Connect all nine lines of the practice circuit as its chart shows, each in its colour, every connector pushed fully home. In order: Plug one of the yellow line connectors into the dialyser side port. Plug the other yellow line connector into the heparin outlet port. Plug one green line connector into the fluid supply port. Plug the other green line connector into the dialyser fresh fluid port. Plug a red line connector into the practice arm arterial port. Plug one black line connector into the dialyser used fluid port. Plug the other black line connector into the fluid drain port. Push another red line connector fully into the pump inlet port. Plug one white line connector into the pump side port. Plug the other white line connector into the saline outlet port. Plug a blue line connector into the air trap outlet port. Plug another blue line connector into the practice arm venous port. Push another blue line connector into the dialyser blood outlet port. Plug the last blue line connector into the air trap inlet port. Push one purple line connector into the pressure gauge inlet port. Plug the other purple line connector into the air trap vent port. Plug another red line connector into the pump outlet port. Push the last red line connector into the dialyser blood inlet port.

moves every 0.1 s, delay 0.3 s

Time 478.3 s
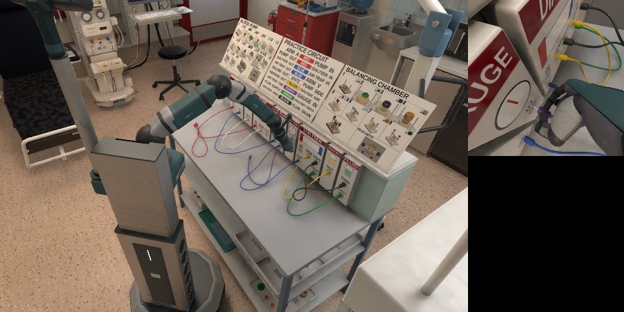C540 R569754571512569571547559435002t519534606i520556608m506545562e485645522

R503499502t502512494i502488492
Rt503514493i503486491
Rt503516492i503485490
Rt503517490i504483488
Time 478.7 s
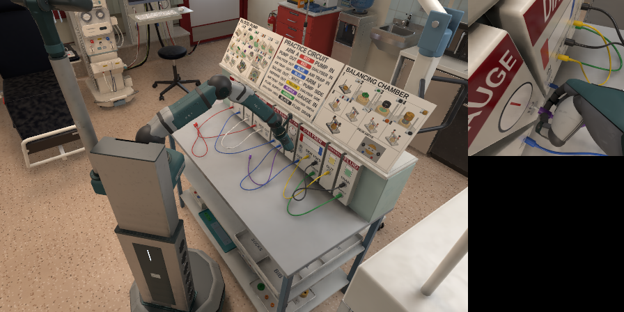C540 R569754571512569571547559435002t517534606i518556608m506545562e485646522

Rt503518490
Ri504482487
hold
R502497501
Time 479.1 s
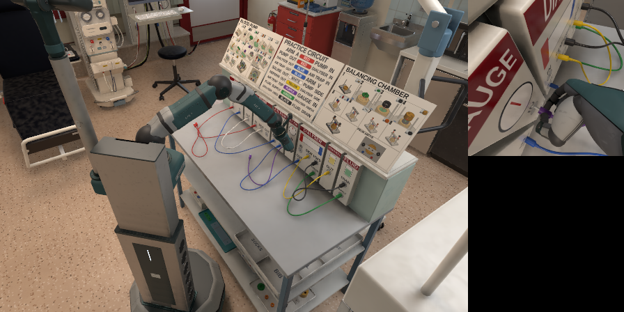C540 R569754571512569571547559435001t517535606i519557608m506545562e485646522

R502496501
R501496502
R501497503
R501500503
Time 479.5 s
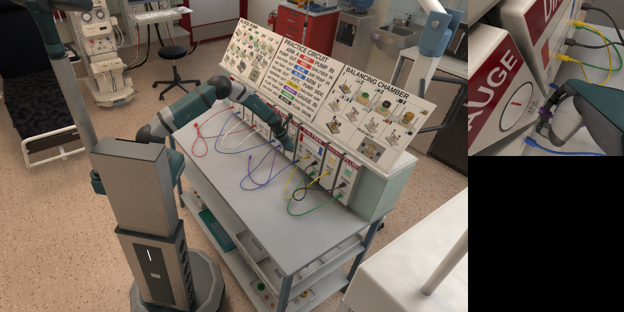C540 R569753571512569571547559435001t518535606i518557608m506545562e485645522

R501502502
R502502500
R503502499
R503500498
